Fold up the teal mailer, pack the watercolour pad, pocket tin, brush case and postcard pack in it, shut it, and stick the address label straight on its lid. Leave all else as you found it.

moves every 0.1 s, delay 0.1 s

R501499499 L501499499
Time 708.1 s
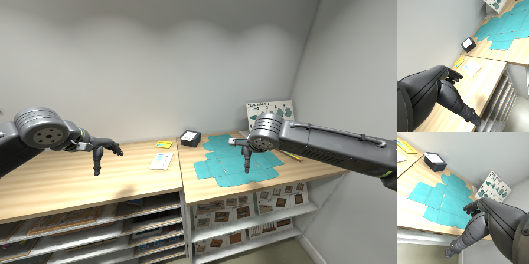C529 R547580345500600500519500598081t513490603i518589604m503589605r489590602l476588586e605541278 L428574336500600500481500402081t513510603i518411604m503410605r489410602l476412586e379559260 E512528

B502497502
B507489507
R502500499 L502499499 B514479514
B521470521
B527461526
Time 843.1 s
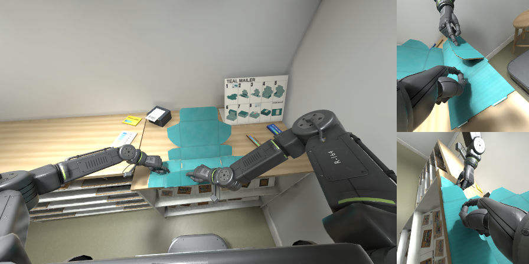C548 R502653313482598511418478552000t528565579i525593602m504533554r491532549l481532546e584564309 L452659327503600500401503485000t528434580i523409602m505466554r492469549l482468545e392580273 E497548

Ri495500500
hold
Li502511503
hold
Ri496499500
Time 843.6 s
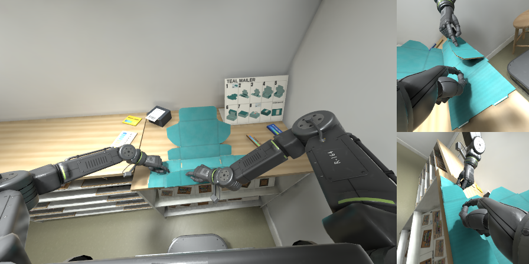C548 R502653313482598511418479552000t528565579i524593602m504533554r491532549l481532546e584565309 L452659327503600500401503485000t528434580i524409602m505466554r492469549l482468545e392579273 E497548

Li502510503
hold
R500504502
R501505502i496498501
R500506502
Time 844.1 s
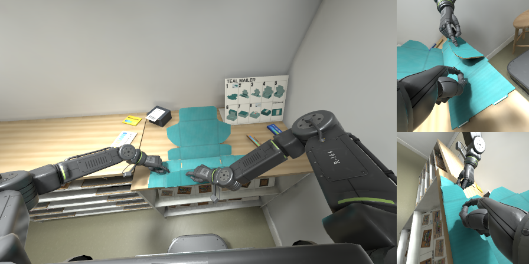C548 R502653314482598511418479552000t528565579i524593601m504533554r491532549l481532546e584565309 L452659327503600500401503485000t528434580i524409602m505466554r492469549l482468545e392579273 E497548

R500506502
R500507502i497497501 Li502509502
hold
Ri497496502
Ri497496502
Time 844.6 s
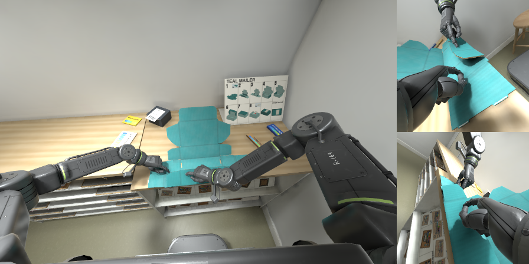C548 R502654314481597512418478552000t528565579i524595601m504533554r491532549l481532546e584566309 L452659327503600500401503485000t528434580i524409602m505466554r492469549l482468545e392580273 E497548

Li503508502
R499505502i497495502
Ri497494502
hold
Ri498494503
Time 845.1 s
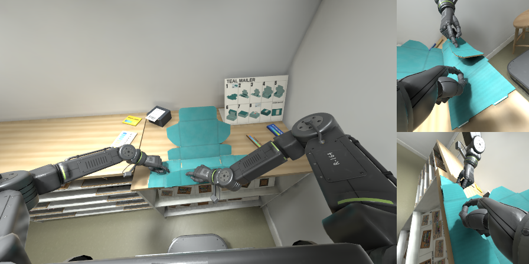C548 R502654314481597512418477552000t528565579i524594601m504533554r491532549l481532546e584566309 L452659327503600500401503485000t528434580i524409602m505466554r492469549l482468545e392580273 E497548

Ri498493503
Li503508503
Ri498495502
hold
hold
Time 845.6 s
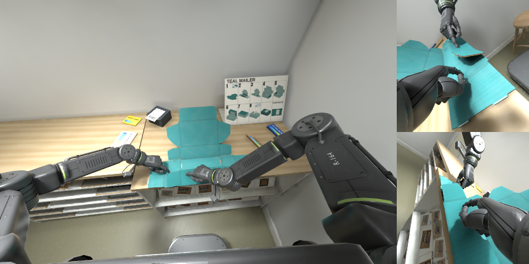C548 R502654314481597512418477553000t528565579i524593602m504533554r491532549l481532546e584566309 L452659327503600500401503485000t528434580i524408603m505466554r492469549l482468545e392579273 E497548

Li503507502
hold
Ri499495501
hold
hold
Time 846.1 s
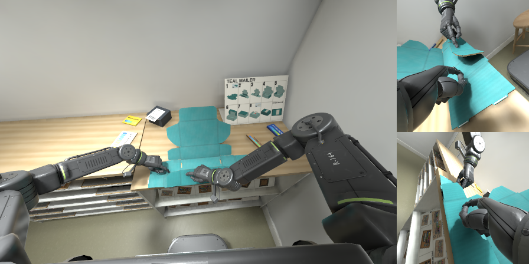C548 R502654314481597512418478553000t528565579i524594601m504533554r491532549l481532546e584566309 L452659327503600500401503485000t528434580i524408602m505466554r492469549l482468545e392579273 E497548

R500504500499500498500i499493502 Li503506502
hold
Ri499492502 Li503506501
Li503506501
hold
Ri498492503
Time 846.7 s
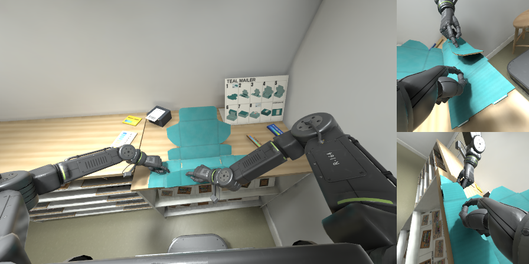C548 R502654314481597512418478552000t528565579i524593601m504533554r491532549l481532546e584566308 L452659327502600500401502485000t528434580i524408601m505466554r492469549l482468545e392579272 E497548

Li502507502
hold
Li502508502
Li502508503
Ri498492503
hold
hold
Li502507502
hold
hold
hold
Ri498491503
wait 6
Li502507503
hold
Ri498491502
Li502506502
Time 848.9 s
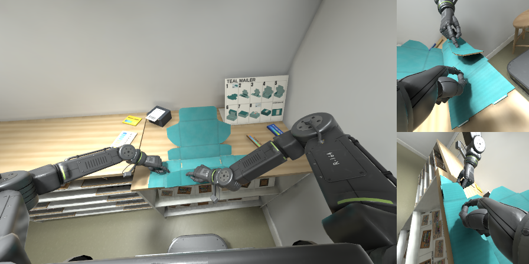C548 R502654314481597512418478552000t528565579i524592602m504533554r491532549l481532546e584566309 L452659327503600500401503485000t528434580i524408602m505466554r492469549l482468545e392579272 E497548

hold
hold
Li502506502
Ri497491503
hold
Li502505501
Ri497492503
hold
Li502507502
hold
hold
Ri498492502
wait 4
Li501508502
Ri497493502
hold
hold
hold
Li502508503
hold
hold
R501504501
hold
hold
hold
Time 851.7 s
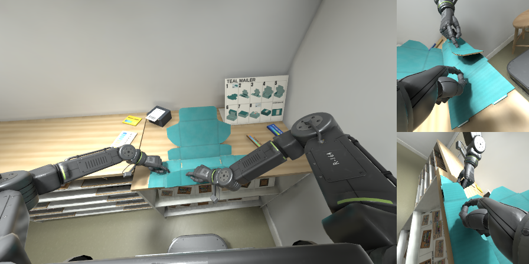C548 R502654314481597512418478552000t528565579i524592602m504533554r491532549l481532546e584566309 L452659327503600500401502485000t528434580i524408602m505466554r492469549l482468545e392579273 E497548

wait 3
Ri497493503
hold
hold
R501505501
R501506502i498494502
R501507502
R500508502
R500508502i497494502 Li502508503
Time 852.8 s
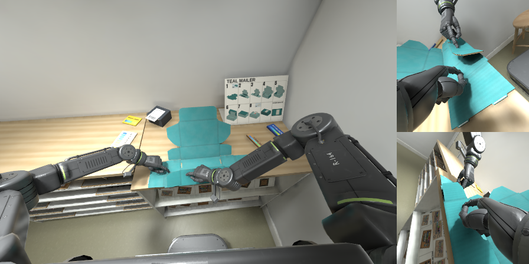C548 R502654314481597512418477552000t528565579i525593602m504533554r491532549l481532546e584566309 L452659327502600500401502485000t528434580i524408602m505466554r492469549l482468545e392580273 E497548

R500509502
R500509502
R500509502i497494502
R500509502 Li502507502
Ri496493502
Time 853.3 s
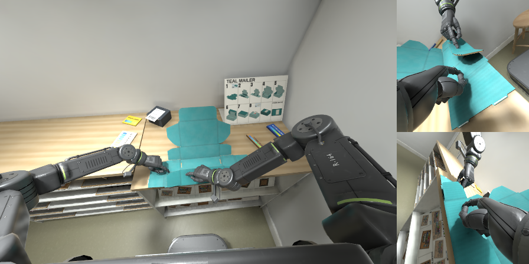C548 R502655315480597512418476552000t528565579i525594602m504533554r491532549l481532546e584568308 L452659327502600500401502485000t528434580i524409603m505466554r492469549l482468545e392580273 E497548

Ri496492502 Li502506502
Ri496491502
Ri496490503
hold
hold
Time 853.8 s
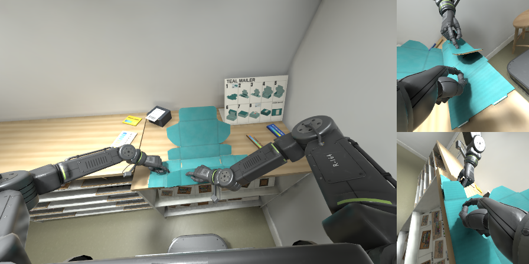C548 R502655315480597512418476552000t528565579i525594601m504533554r491532549l481532546e585568308 L452659327502600500401502485000t528434580i524408602m505466554r492469549l482468545e392580273 E497548

Li502507502
Ri495490503
Li503507501
Li503505501
R500507502i496489503 Li503506501
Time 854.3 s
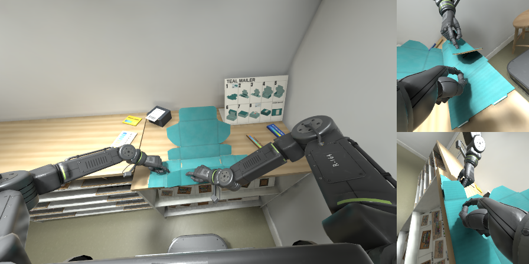C548 R502655315480597512418476552000t528565579i524594601m504533554r491532549l481532546e585568308 L452659327502600500401502485000t528434580i524408602m505466554r492469549l482468545e392580273 E497548

Ri496489504
hold
Li502507502
Ri495488504 Li502508502
hold
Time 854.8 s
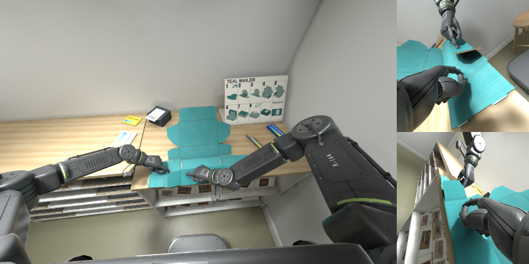C548 R502655315480597512418476552000t528565579i525594601m504533554r491532549l481532546e584568308 L452659327502600500401502485000t528434580i524408601m505466554r492469549l482468545e392580273 E497548

Li502508503
hold
Ri495487504
Li503507503
hold
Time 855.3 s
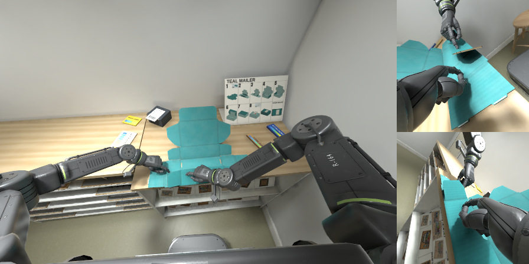C548 R502655315480597512418476552000t528565579i524593602m504533554r491532549l481532546e584568308 L452659327502600500401502485000t528434580i524408602m505466554r492469549l482468545e392580273 E497548

hold
Ri496487504 Li503506502
Li502507502
hold
R501506501
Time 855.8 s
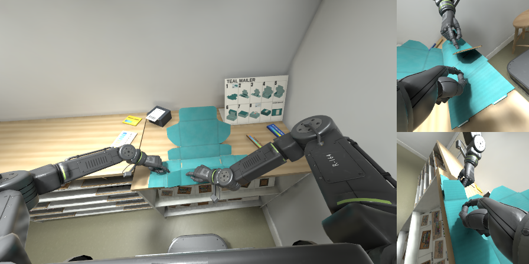C548 R502655315480597512418476552000t528565579i524593602m504533554r491532549l481532546e584568308 L452659327502600500401502485000t528434580i524408602m505466554r492469549l482468545e392580273 E497548

R501503500 Li502506502
R500499499
R501494497499500498500
R502490495499499499500
R503488490500496499500i497489502 Li502506502
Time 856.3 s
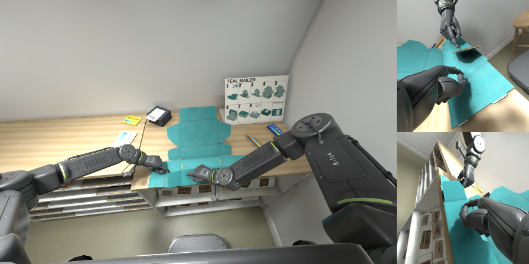C548 R503653313481597512417477551000t528565579i522584605m504533554r491532549l481532546e585565308 L452659326503600500401503486000t528434580i525407602m505466554r492469549l482468545e393579272 E497548

R504488486500492499500i498495500
R504491483500487499500i499499500
R505493482499485500500i500503499
R504497481499486500500i501504499
R504500481499488500500i501505499 Li501506501
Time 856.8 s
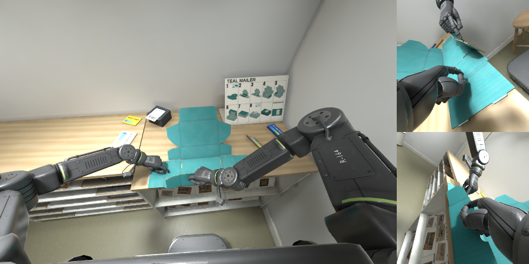C548 R504650307479597508410478537000t528565579i521584604m504533554r491532549l481532546e587561308 L452659326503600500401503486000t528434580i525407602m505466554r492469549l482468545e392579272 E497548

R504504481500491500500i502507498
R503506482500493500500i502507498 Li501507501
R503507484500495500500i502506498
R502508487499496500500 Li501506502
R501508492 Li501505502
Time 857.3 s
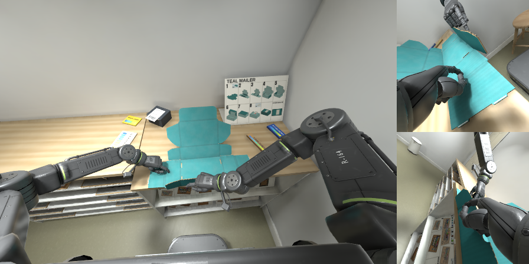C548 R505650301479597508407477528000t528565579i524592602m504533554r491532549l481531546e588562308 L452659326502600500401502485000t528434580i524407601m505466554r492469549l482468545e392580273 E497548

Rl501500500
hold
Li502506503
R500507499
Li502507503
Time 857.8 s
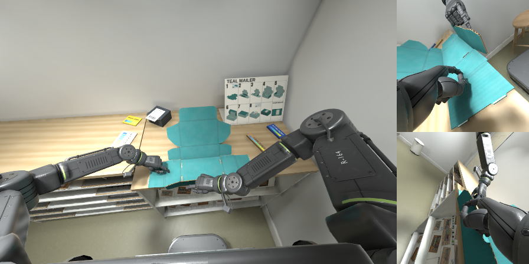C548 R505650301479597509407477528000t528565579i524592602m504533554r491532549l482531545e588562308 L452659327502600500401502486000t528434580i524407602m505466554r492469549l482468545e392580273 E497548

R506506497 Li502508503
R514505495497499501500
R526503490496497502500
R538500486496497504500
R545497488497496504500 Li501510503
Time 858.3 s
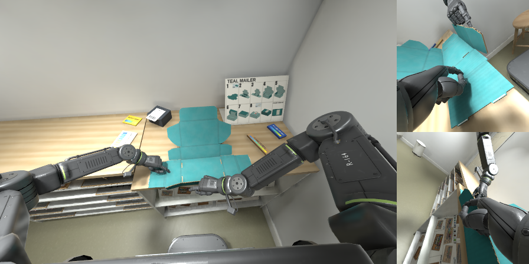C548 R513651297477597505406476525000t528565579i524592602m504533554r491532549l482532546e596563303 L452659326503600500401503486000t528434580i525407602m505466554r492469549l482468545e393579272 E497548

R549497494498496503500 Li500508503
R549499500 Li500508502
R550501505499497501500
R551502507499497500500
R555504508500497499500e542518428 Li500508502
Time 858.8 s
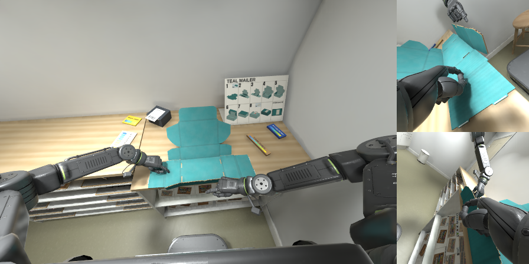C548 R532650298474596503406474521000t528565579i524592602m504533554r491532549l482531546e618565282 L452659326503600500401503486000t528434580i525408602m505466554r492469549l482468545e392579272 E497548

R558505508500497499500
R557504508500497499500
R555502509500497500500 Li500508503
R552501510501497500500
R545501509
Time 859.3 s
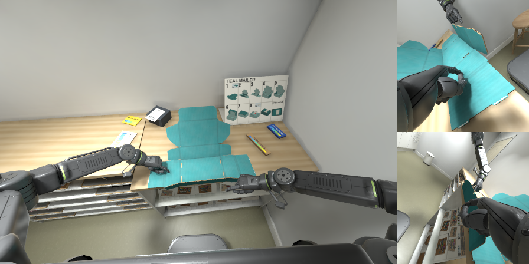C548 R554652301475597502405475517000t528565579i524592602m504533554r491532549l482531546e628568261 L452659326503600500401502486000t528434580i524408602m505466554r492469549l482468545e392579272 E497548

R536500507500498500500
R524499505
hold
R505500501
Li501507502
